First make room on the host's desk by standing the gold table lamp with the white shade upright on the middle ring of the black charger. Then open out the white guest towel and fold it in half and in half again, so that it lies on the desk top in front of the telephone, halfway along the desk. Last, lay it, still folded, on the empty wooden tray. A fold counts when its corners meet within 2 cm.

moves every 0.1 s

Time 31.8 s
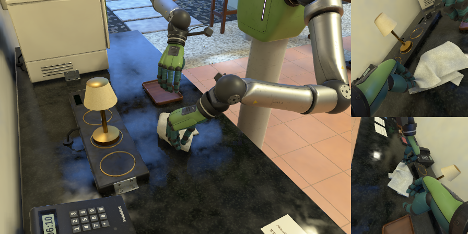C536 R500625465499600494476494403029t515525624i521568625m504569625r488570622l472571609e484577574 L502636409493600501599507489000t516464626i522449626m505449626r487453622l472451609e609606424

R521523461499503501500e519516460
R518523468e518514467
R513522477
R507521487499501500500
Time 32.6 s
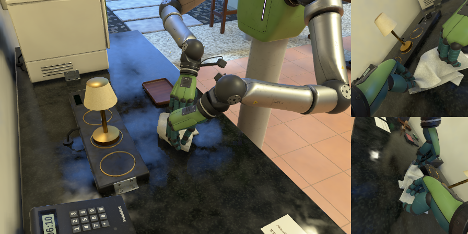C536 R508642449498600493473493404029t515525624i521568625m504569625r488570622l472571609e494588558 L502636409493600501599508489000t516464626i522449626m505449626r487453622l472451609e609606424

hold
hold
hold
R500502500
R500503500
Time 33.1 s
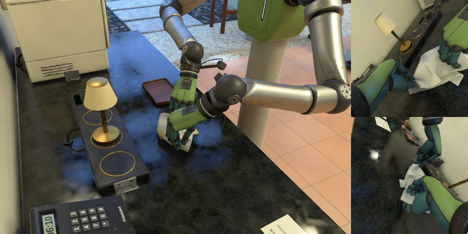C536 R508644449498600493473493404029t515525624i521568625m504569625r488570622l472571609e494588559 L502636409492600501599508489000t516464626i522449626m505449626r487453622l472451609e609606424

R500503500
R500504500
hold
hold
Rt500505500i500496500m500495500r500495500l500495500
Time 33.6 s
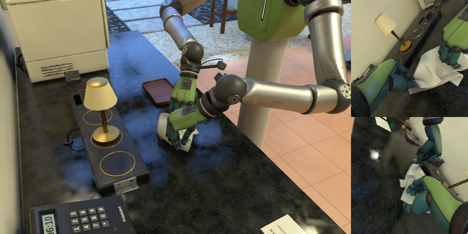C536 R508644449498600493473493404029t515525624i521568625m504569625r488570622l472571609e494588558 L502636409492600501599508489000t516464626i522449626m505449626r487453622l472451609e609606424

hold
Ri500496500m500495500r500495500l500495500
Rt501506500i500496500m500495500r500495500l500494500
R499503500t501506500i500496500m500495500r500495500l500494500
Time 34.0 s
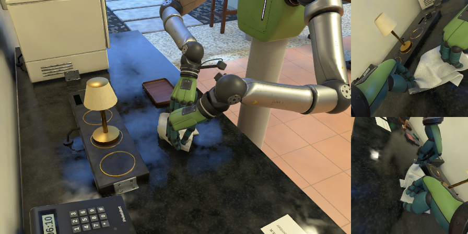C536 R509644449499600493473493404022t514527625i521564625m504564625r488564622l472565609e494588558 L502636409492600501599508489000t516464626i522448626m505449626r487453622l472451609e609606424

Rt501507499i500496500m500495500r500495500l500494500
Rt500507499i500495500m500495500r500495500l500494500
Rt500507499i500495500m500495500r500495500l500494500
R499503500t500505500i500495500m500495500r500494500l501494500
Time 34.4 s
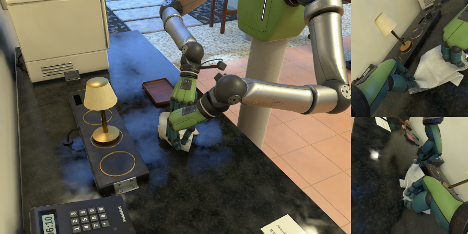C536 R508644449498600493473493404009t515534624i521559625m504558625r488558622l472557610e494588558 L502636409492600501599508489000t516463626i522448626m505449626r487453622l472451609e609606424

R500504500t500504500i500495500m500495500r500494500l501494500
R500504501t500504500i500495500m500495500r500494500l500494500
Rt500505500i500494500m500495500r500494500
Rt500506500i500494500m500494500r500495499
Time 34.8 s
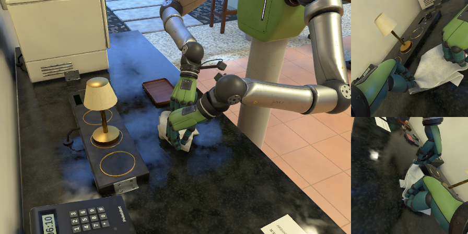C536 R508644449498600492473492404002t515537625i521554626m504553626r487551622l472550610e494589558 L502636409492600501599508489000t516463626i522448626m505449626r487453622l472451609e609606424

Rt500507499i500493498m500499499
Rt500509499i500494498
Rt501511497i500495498m500496498r500499500
R499504501t502523491i499490496m501492497
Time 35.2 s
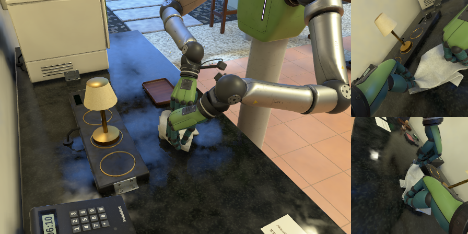C536 R509644449498600493473493404000t515539626i521548625m504553626r487547621l472549610e494589558 L502636409492600501599508489000t516463626i522448626m505449626r487453622l472451609e609606424

Rt504534483i498483492m501488495
Rt505536481i498484492m501488495
hold
R499504501m501488494
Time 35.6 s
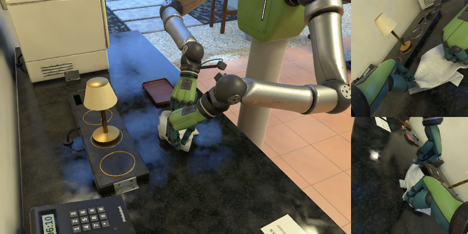C536 R509644449498600493473492404000t511545623i521545624m504552626r487547621l472549610e494589558 L502636409492600501599508489000t516463626i522448626m505449626r487453622l472451609e609606424

hold
Rt508530484
R499501501
R500496501
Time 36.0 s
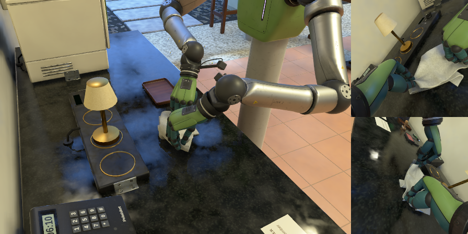C536 R508644449498600493473493404000t512546623i521545624m506552627r487547621l472549610e494588558 L502636409492600501599508489000t516463626i522448626m505449626r487453622l472451609e609606424

R500492501
R500488500
R500490500
R500495500
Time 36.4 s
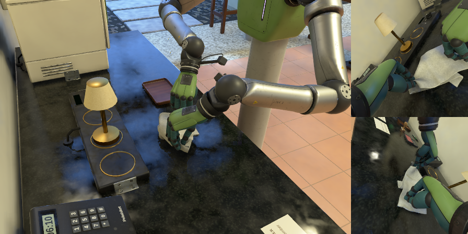C536 R508640449498600493473493404000t511547623i521546624m506553627r487547621l472549610e493587559 L502636409492600501599508489000t516463626i522448626m505449626r487453622l472451609e609606424

hold
Rt504505499i500499500m498495497r500504500l500502500
Rl501504500
Rt504503499i500501500m499496497
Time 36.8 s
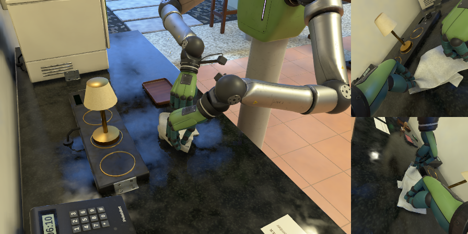C536 R508640449498600493473493404000t511545624i521547625m503552627r487550621l473552610e493587559 L502636409492600501599508489000t516463626i522448626m505450626r487453622l472451609e609606424

Rt504499501i500503501m500498499
Rt504500500i500502500m501498498
Rt504502499
Rt503501499i501502500
Ri501503501m500498499
